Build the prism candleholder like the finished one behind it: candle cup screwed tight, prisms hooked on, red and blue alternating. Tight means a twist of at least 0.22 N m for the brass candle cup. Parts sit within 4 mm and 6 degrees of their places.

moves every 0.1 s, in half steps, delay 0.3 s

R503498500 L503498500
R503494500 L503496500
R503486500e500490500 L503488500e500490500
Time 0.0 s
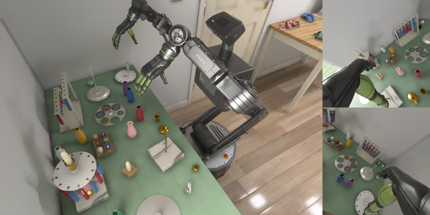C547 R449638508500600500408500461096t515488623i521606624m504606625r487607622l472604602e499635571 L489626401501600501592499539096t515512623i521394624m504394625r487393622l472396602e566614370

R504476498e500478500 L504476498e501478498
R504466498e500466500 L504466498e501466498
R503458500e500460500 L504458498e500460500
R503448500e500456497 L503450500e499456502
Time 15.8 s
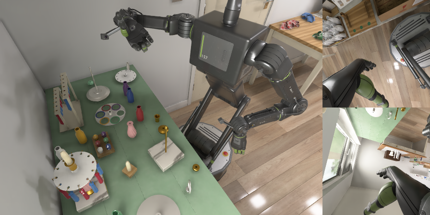C547 R474568399499437422563560450096t515488623i521606624m504606625r487607622l472604602e456608520 L610733407560562550531424557096t515512623i521394624m504394625r487393622l472396602e660670416

R466532448519492391500
R468544445522494393500
R472556446524496394500
R480568446527496397500e501526454
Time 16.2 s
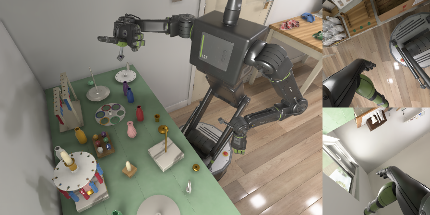C547 R465573388462465414592494462096t515488623i521606624m504606625r487607622l472604602e454612510 L610733406560562550531424557096t515512623i521394624m504394625r487393622l472396602e660670416

R490576449528498402500e503528455
R502588450534498401500e504522453
R514590456535498407500e506524457
R527588463536498412500e507524459
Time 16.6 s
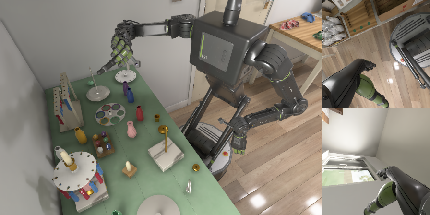C547 R459587376457514411565437458096t515488623i521606624m504606625r487607622l472604602e453616501 L610733406560562550531424557096t515512623i521394624m504394625r487393622l472396602e660670416

R536586470539498417500e508520461
R543586477542500424500
R552582483544500431500
R556578491549500442500e511510457
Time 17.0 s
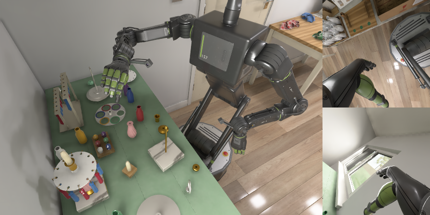C547 R463609366486560421513422439096t515488623i521606624m504606625r487607622l472604602e454621491 L610733406560562550531424557096t515512623i521394624m504394625r487393622l472396602e660670416

R553566501549498459500e512508459
R544552507545496475500e510500465
R531536512539496491500e509492467
R520528517534494500500e507490473
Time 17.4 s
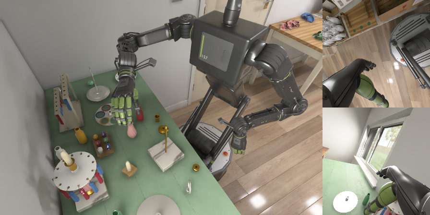C547 R475629363522582447480450416096t515488623i521606624m504606625r487607622l472604602e457624482 L610733406560562550531424557096t515512623i521394624m504394625r487393622l472396602e660670416

R512520518530494507500e506488477
R506514519526494509500e506488477
R502508518522492511500e506490482
R499506519519492511500e504488483
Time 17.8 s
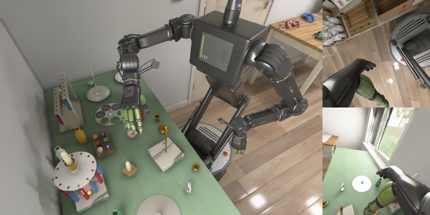C547 R482638367529591472481477405096t515488623i521606624m504606625r487607622l472604602e459623475 L610733406560562550531424557096t515512623i521394624m504394625r487393622l472396602e660670416

R497502518516494512500e504490488
R498502516515496510500
R498500513511496508500
R497498510508496506500
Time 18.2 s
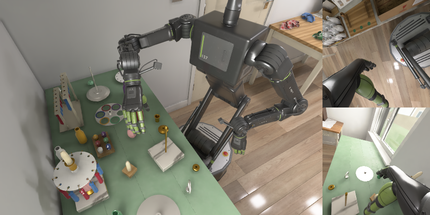C547 R482640371523597489487492401096t515488623i521606624m504606625r487607622l472604602e460621471 L610733406560562550531424557096t515512623i521394624m504394625r487393622l472396602e660670416

R500498507505498503500
R501498506503500502500
hold
hold
